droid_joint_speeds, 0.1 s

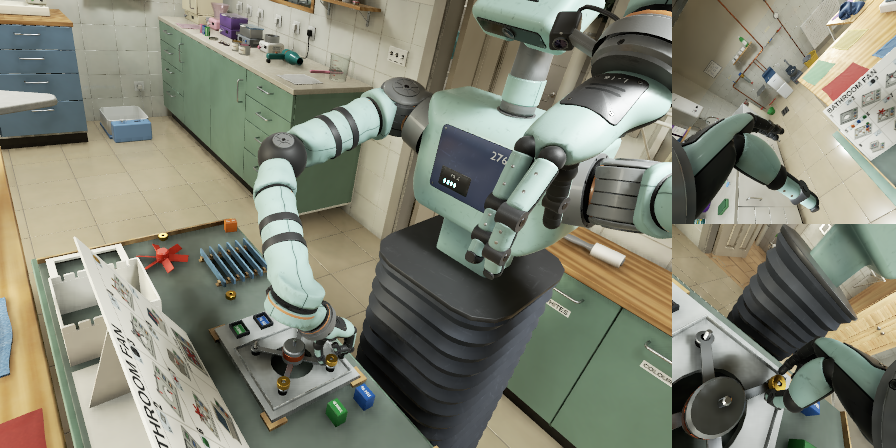R joints 78 22 -91 72 149 -93 -83, 371 -8 904, 0 0 -100, -98 22 0, 15, tips 13 20 104, 13 59 105, 6 37 62. L joints 106 74 -62 90 124 -110 76, 511 268 1368, 0 0 -100, -100 0 0, 81, tips 13 10 103, 18 -89 104, 3 -90 105. Torso joints 334. Base. Camera 797 367 1512, -62 -60 -51, -75 65 14

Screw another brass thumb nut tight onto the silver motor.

[-0.01, -0.01, 0.01, -0.04, 0.02, -0.01, -0.01, 0.83, -0.004, 0.016, 0.000, 0.001, -0.019, 0.000, 0.000, 0.000, 0.000, 0.00, 0.00, 0.00, 0.00, 0.00, 0.00, -0.01, 0.00, 0.000, 0.000, 0.000, 0.000, 0.000, 0.000, 0.000, 0.000, 0.000, 0.000, 0.000, 0.000, 0.00]
